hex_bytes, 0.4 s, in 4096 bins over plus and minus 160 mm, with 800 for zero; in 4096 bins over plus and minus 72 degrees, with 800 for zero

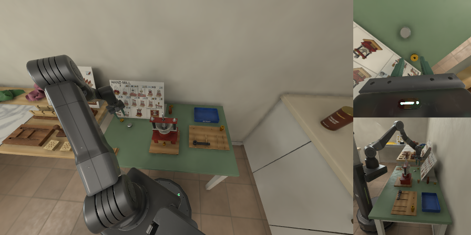R -431 692 588, 0 100 0, -73 0 -68, 42. Base. Head -61 50. Camera 776, 0 77 64, 100 0 0

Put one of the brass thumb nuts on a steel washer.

7268489488008107BA9D6800800800800800
